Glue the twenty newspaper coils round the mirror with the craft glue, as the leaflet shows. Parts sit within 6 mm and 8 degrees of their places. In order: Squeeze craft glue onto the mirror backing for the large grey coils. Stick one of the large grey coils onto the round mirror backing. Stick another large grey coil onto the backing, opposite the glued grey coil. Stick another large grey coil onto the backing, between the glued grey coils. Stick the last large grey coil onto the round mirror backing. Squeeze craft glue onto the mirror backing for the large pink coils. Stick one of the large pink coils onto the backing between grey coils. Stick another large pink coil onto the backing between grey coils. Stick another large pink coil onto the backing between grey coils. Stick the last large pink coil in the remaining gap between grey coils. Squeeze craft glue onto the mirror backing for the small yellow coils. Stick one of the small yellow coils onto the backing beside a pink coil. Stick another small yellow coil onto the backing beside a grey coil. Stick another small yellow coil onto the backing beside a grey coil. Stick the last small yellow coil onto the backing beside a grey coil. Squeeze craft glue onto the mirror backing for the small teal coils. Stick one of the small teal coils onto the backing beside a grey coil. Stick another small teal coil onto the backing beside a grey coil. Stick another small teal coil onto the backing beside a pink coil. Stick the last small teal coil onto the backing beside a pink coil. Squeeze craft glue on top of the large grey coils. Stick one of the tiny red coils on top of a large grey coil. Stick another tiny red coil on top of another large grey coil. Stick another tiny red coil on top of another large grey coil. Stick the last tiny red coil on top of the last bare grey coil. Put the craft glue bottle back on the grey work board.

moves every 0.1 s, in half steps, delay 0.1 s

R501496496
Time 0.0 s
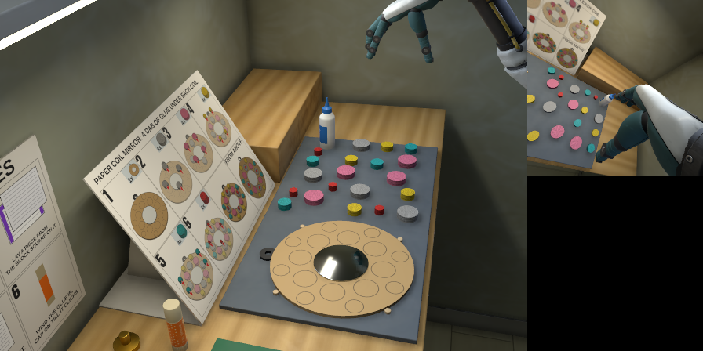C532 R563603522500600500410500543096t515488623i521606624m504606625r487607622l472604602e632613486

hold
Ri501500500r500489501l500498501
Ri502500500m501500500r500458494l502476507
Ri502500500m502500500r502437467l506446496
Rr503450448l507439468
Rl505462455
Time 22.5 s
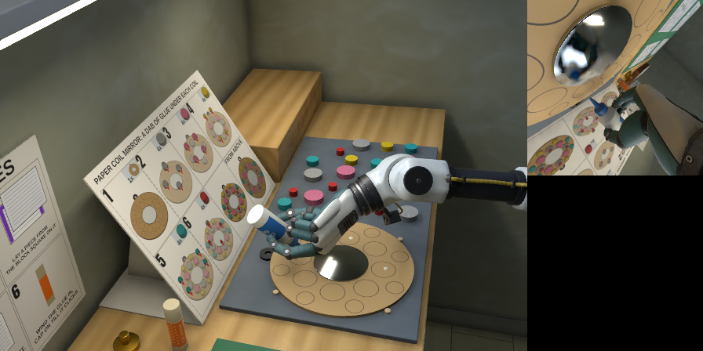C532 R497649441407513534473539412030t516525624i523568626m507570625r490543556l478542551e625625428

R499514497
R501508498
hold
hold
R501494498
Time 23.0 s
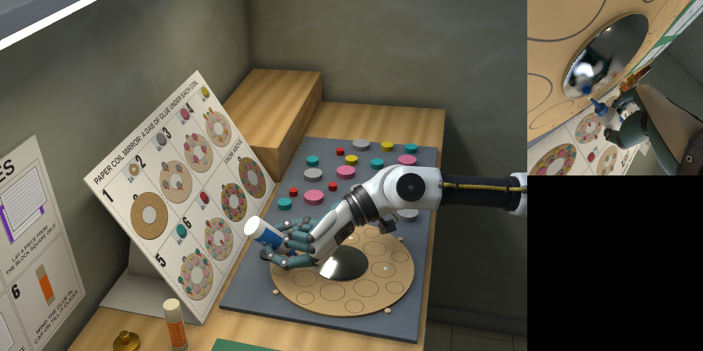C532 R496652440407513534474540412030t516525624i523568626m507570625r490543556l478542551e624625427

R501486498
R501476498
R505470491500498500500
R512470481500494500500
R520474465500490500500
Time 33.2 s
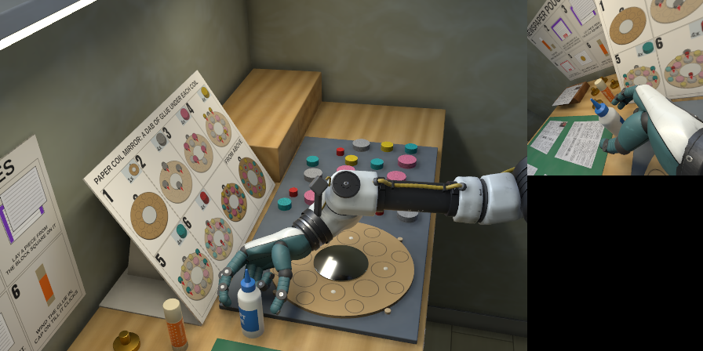C532 R486655408471542414406503533067t515506624i524588625m507588625r490540566l478540559e601622423

R517484534
R524478550
R529476558504500500500
R531476559515498501500
R535476560527496502500
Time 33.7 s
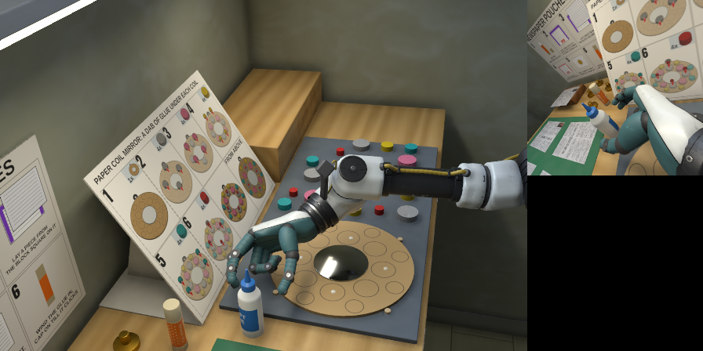C532 R490651418471544415406503533067t515506624i524588625m507588625r490540566l479539560e606621432

R541476567535494503500
R546474575540492502500t500503500i500499500m500499500
R550476577540490502500t500510500i500496500m500496500r500500498l500500498
R552476578539488500500t500503500i500498500m500498500r499500500l500500499
R553480576539486500500t500510500i500494500m500494500r500500498l500500499
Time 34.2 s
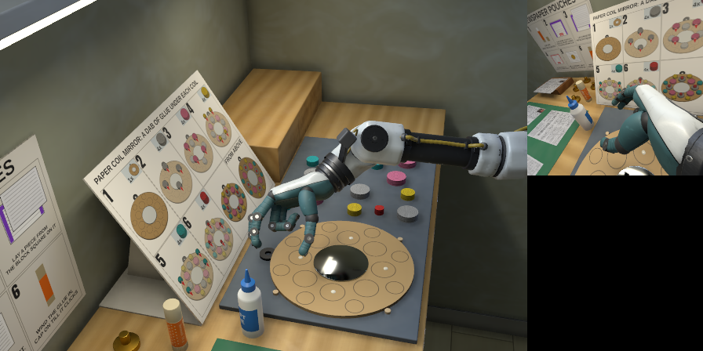C532 R500648435474565428404493528062t515509624i524587625m507586625r490540566l479539559e614617444

R551482575539484500500t500498500i500498500m500499500r500500501l500500501
R554486572539482498500
R555488570539482498500
R557490571537480497500
R555492568536478496500
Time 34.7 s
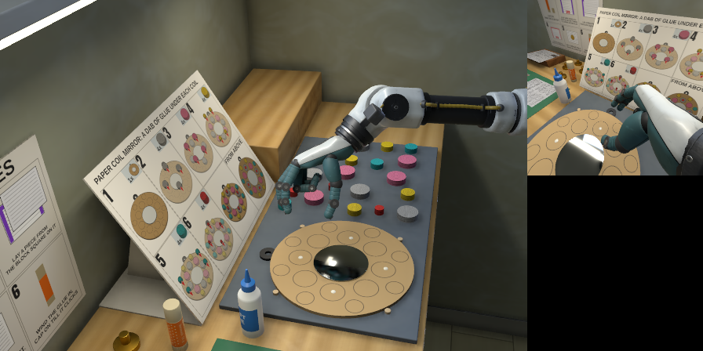C532 R513645454483585451402487511058t515511624i524583625m507584625r490540566l479539559e624606461

R553496567536478496500
R552502567536478496500
R551506569534476496500
R552510567533474493500
R550512564533474493500
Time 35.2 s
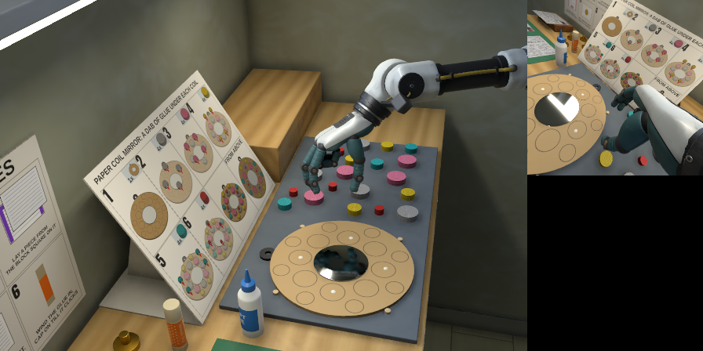C532 R527646474493597478401490487058t515510624i524583625m507584625r490540566l479539560e633586477

R546516558530474494500
R540518554526478495500
R534520545519484494500
R529524541512490496500
R525526535
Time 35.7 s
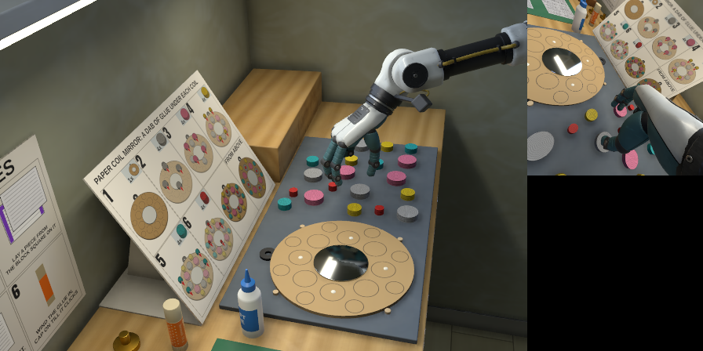C532 R538651489500600499405499468058t515510624i524583625m507584625r490540566l479539560e634579480

R518526526
R511518515
R505508504
hold
hold
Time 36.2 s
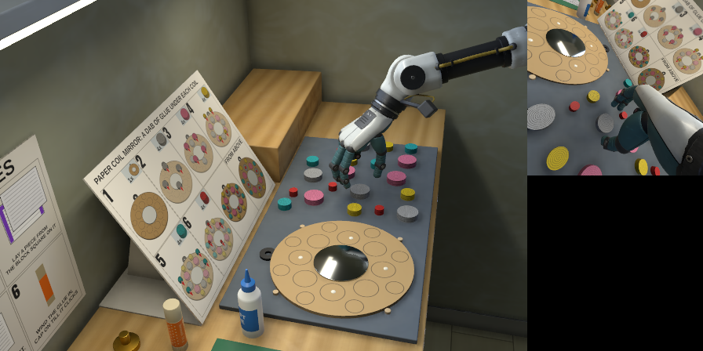C532 R541656494500600500406500467058t515510624i524583625m507584625r490540566l479539560e635581479

R499504497t500501500
R499510497i500499500m500499500
R499518497
R499520497
R499520497
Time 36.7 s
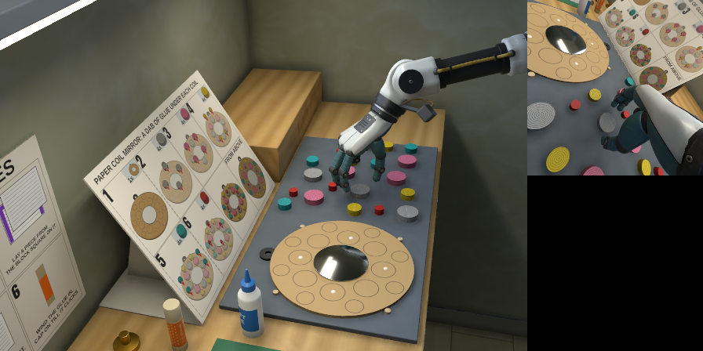C532 R541659494500600500406500467057t515511624i524583625m507583625r490540566l479539560e634584478

R499516497
R500514496
R501510498
R501504498
hold
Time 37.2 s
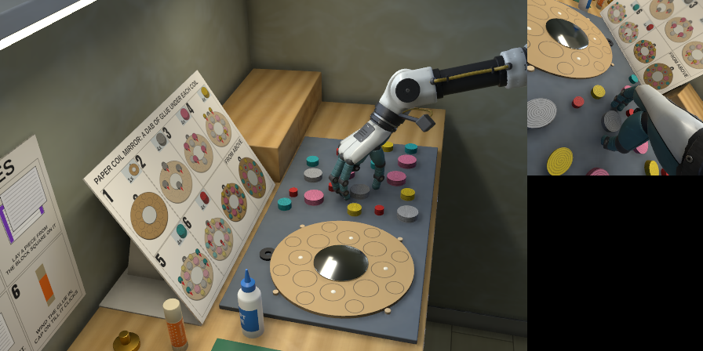C532 R541664494500600500406500467057t515511624i524582625m507583625r490540566l479539560e633589475

hold
Rt500505500i500495500m500495500
hold
Ri500495500m500495500
Rt500504500i500495500m500495500
Rt500504500i500495500m500495500
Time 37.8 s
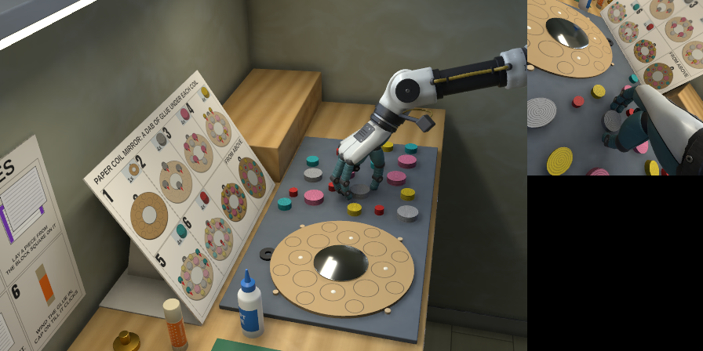C532 R541664494500600500406500467045t515516624i524576625m507577625r490540566l479539560e633589475

Rt500504500i500495500m500495500
Rt500504500i500495500m500495500
Rt500504500i500495500m500495500
Rt500499500i500495500m500495500
Rt500503500i500499500m500499500
Rt500509498i499498499m500499499r500500498l500500498
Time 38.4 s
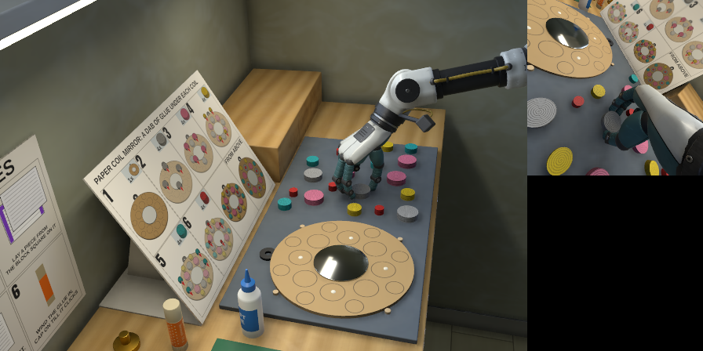C532 R541663494500600500406500467036t515518625i524569626m507570625r490540566l479539560e633589475

Rt501514497i499497498m500498498r500500497l501500497
Ri499495499m499496499r500500497
Rt501511498i499493498m499493498r500500497l501501497
Ri499492499r500500497
Rr500500497l500500498
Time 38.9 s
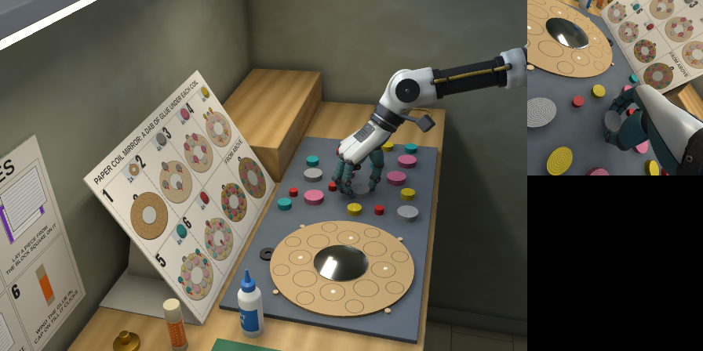C532 R541664494500600500406500467034t515522624i523570625m506571625r490540562l479540556e633589475

Rt500511498r500500497l500500498
R499496497
R499486497m500495499r500501497l500501498
R500474496
R496462488500498500500
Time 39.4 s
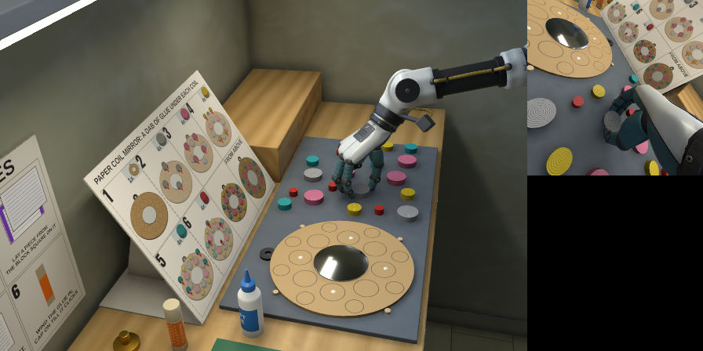C532 R541663494500600500406500467034t515521624i523570626m506570625r490540558l479540553e633589475

R488458476500494500500r500501499l500501499
R473460458500488500500
R460468442500484500500
R451478426500480500500r499501499l500501499
R445484419500478500500
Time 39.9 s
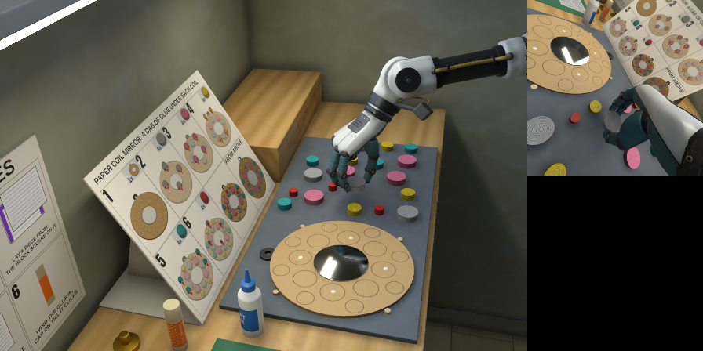C532 R536655487500600500408500461034t515521624i523570626m506570625r490541557l478541551e632587476

R444488417500478500500
R444492417500478500500
R443494414500476500500
R444496417500476500500
R444498417500478500500
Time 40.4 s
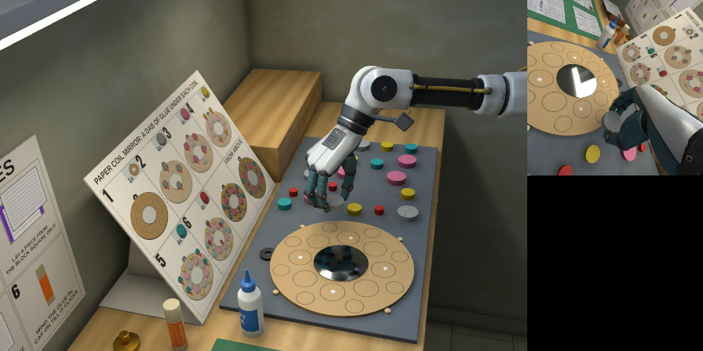C532 R521653465500600500418500442034t515521624i523570626m506570625r490542556l478542551e615607459

R445502419500478500500
R449506425500480500500
R455510434500482500500
R467516447500488500500
R476520461502492501500
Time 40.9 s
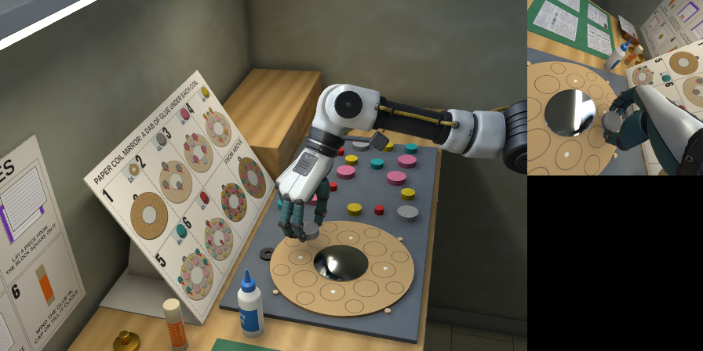C532 R510654449500600500428500430034t515521624i523570626m506570625r490542556l478542551e601613445

R489522479
R497520490
R501512498
hold
hold
